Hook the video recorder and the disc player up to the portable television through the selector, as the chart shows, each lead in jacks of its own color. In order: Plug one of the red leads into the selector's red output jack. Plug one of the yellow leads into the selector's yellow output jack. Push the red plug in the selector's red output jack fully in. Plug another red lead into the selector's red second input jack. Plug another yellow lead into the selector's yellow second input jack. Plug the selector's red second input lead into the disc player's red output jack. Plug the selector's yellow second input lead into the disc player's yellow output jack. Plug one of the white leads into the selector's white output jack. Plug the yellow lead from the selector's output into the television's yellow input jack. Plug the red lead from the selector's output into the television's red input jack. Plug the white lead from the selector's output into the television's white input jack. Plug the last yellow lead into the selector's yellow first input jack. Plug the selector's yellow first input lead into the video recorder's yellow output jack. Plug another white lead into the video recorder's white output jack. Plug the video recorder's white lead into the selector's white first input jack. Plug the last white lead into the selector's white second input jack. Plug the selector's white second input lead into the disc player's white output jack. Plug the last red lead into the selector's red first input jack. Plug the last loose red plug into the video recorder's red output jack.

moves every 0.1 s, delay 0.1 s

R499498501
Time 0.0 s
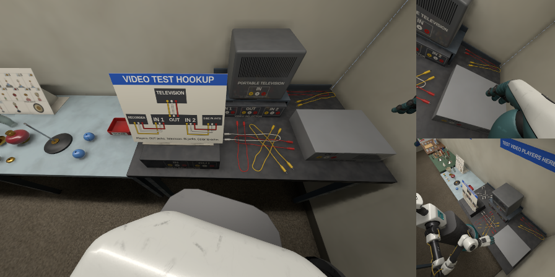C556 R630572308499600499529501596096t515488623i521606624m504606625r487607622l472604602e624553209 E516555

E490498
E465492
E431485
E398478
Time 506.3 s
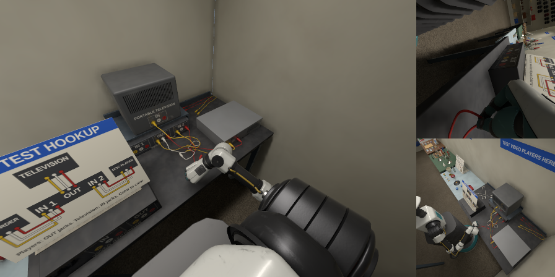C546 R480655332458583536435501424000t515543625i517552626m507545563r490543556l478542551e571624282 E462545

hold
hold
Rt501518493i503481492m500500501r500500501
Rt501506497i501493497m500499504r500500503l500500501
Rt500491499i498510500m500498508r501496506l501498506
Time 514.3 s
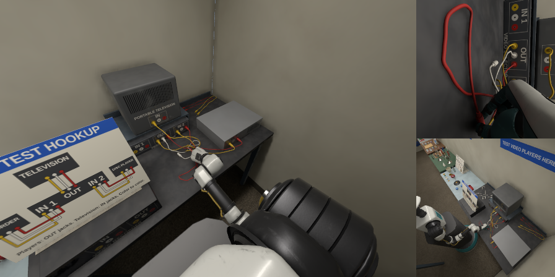C546 R493664370524574563407500536000t515536624i516558626m506544570r490540562l479540556e543635264 E462545

R499498497
R498494494m500500497r500501497l500501498
R495488491500498500500
R493482489500495500500t501511497i501488496m500500497r500501498l500501498
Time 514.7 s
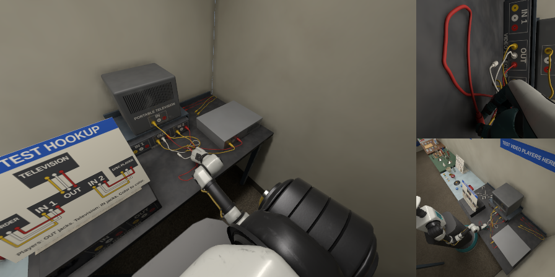C546 R492664369525574563407500536000t515536625i516557626m506544567r490540559l479540554e543636263 E462545

R492478488500491500500t501507498i501492497m500501498r500501499
R493477489499486500500t501508498r500502500
R494477491499483500500m500500501r500501501l500500501
R494477492499482500500t501510497i501490497
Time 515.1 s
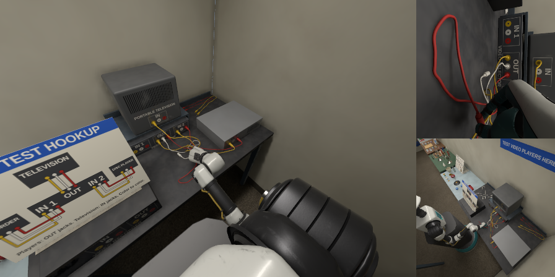C546 R490656364517574565403500525001t515536625i516558626m506545564r490542557l478541552e544635262 E462545

R493479492499483500500t501511497i501489497m500499500r500500499
R494481493499485500500t502513496i502488496m500500499l500500499
R495485494499488500500t502514496i503486496m500501498r500501498
R496488496499491500500t502512496i502488496l500501499
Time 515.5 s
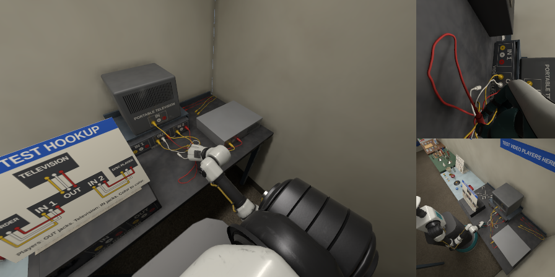C546 R487648361502575567400501502000t515536625i516558626m507544564r490542557l478541552e554633269 E462545

R497493497t501508498i500492498
R498496499500498500500i500491497m500499501r500500501l501500501
Rm500499502
Rr500499502l501499501
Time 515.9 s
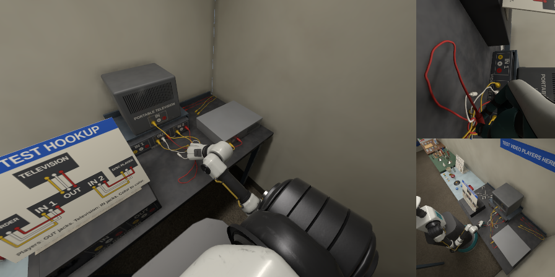C546 R485645360496575566400501494001t515536625i516558627m507545563r490543556l478542552e557631273 E462545

hold
hold
hold
R496493502500496500500
R492486505500493500500
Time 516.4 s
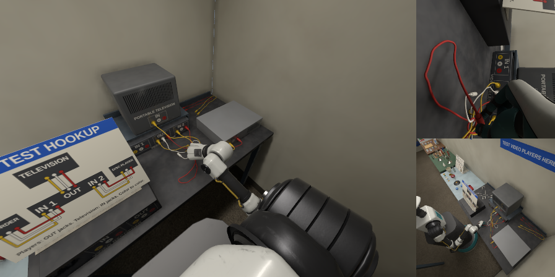C546 R485646360496575566400501494000t515535625i516557626m507544565r490542558l479541553e558631273 E462545

R488479508500489500500
R486476509499486500500
R484473511499484500500t501510497m500500501
R482472513499483500500
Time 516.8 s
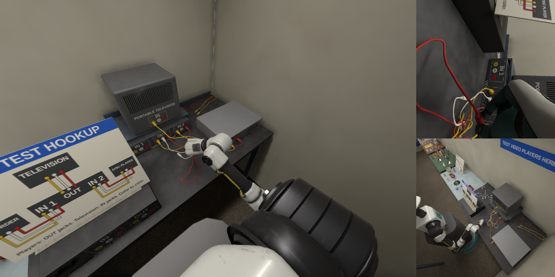C546 R481639363487575565402501480000t515535625i516557626m507544565r490542558l479541553e560628283 E462545

R480473516499484500500t501509497i501492497
R479476519499485500500t501510497i501491497
R478482522499486500500t502511496i502489496m500500499r499501499
R478485524500487500500t501512496i502488496m500500498r499501498l500501499
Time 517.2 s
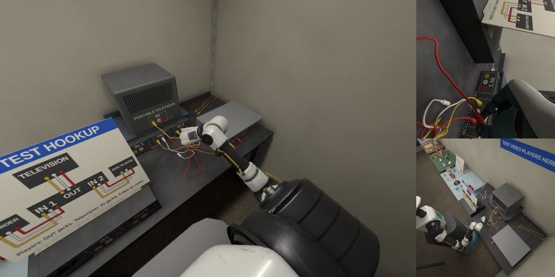C546 R473629369474576560409501459000t515536625i516558626m507544566r490542558l479541553e556623299 E462545

R477489525500490500500t501513496i502486496
R476492526500491500500t501509497i501491497m500501498
R475494526500492500500t501508498i501492498m500501500
R476494526500493500500m500500501r500500501l500499501
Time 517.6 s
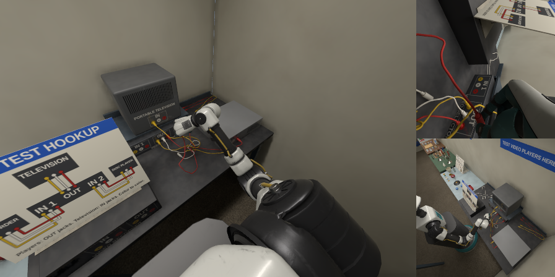C546 R464625379465576554416500446000t514536625i516557626m507545564r490543557l478542552e541619310 E462545

R477496526500494500500r500499501
R478498526500495500500t502510497i502490496
R478500525t502511497i502489496
R477500525501499501500t501512496i502488496m500500499r500501499l501501499
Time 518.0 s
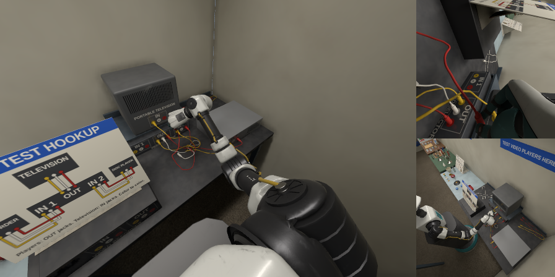C546 R454624391460577550422500438000t515536625i516557626m507545565r490542558l478541553e523611319 E462545

R479500523t501514496i502487496
R482500519501500500500t501515495i502486495m500500498r500501498l500501499
R487501514i503485495
R491501509
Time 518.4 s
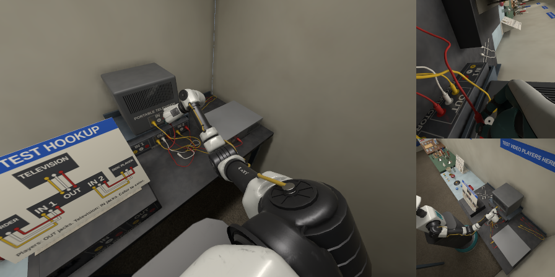C546 R447625400459576550422500437000t515536625i516557626m507545564r490543557l478542552e515605322 E462545

R496499504t501511496i501489496
Rt501508497i500492497m500500501
Rt501508498m500500502r500500501l501499501
Rr500499502
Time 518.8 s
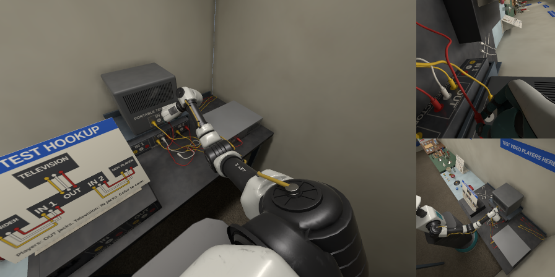C546 R444626402459576551422500437000t515536625i516557626m507545563r490543556l478542551e511601324 E462545

Rm500500502
hold
hold
R500498497
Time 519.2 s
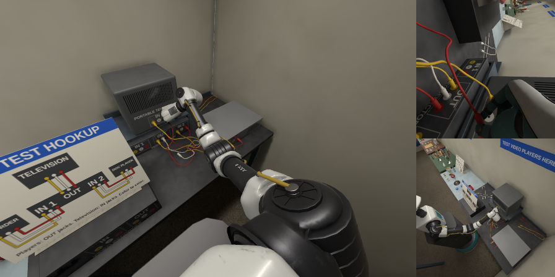C546 R444626402459576551422500437000t515536625i516557626m507545566r490542558l478541552e511602324 E462545

hold
hold
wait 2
R499498500
R498498502
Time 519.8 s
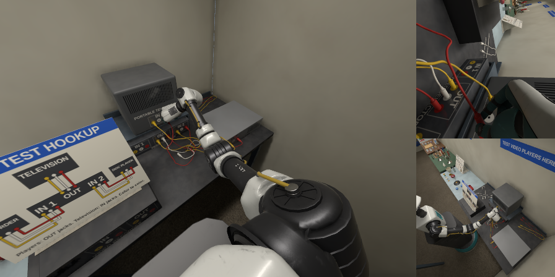C546 R444626402459576551422500437000t515536625i516557626m507545566r490542558l478541552e512602324 E462545

R498498502
R499498501
R499498501
R498498502
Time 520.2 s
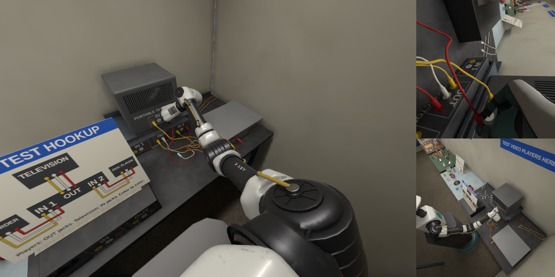C546 R444626403459576551422500437000t515536625i516557626m507545566r490542558l478541552e511601324 E462545

R498499502
R498500502
R498499502
R498498501
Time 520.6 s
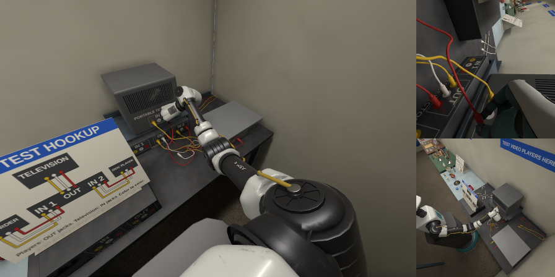C546 R443626405459576551422500437000t515536625i516557626m507545566r490542558l478541552e510599325 E462545

R498497500
R498498500
R498498500
R498498500
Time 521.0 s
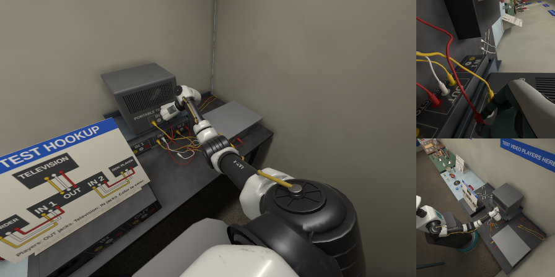C546 R442626406459576551422500437000t515536625i516557626m507545566r490542558l478541552e509597326 E462545

R498498501
hold
R499497501
R498497501
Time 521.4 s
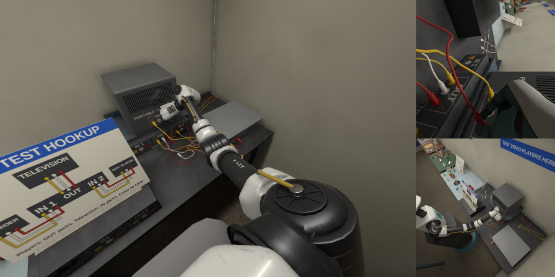C546 R442627406459576551422500437000t515536625i516557626m507545566r490542558l478541552e508596326 E462545

hold
R500498499t500510497l500500501
Rt500512496i501490497m500500499l501500500
Rm500500498r500501499l500500499
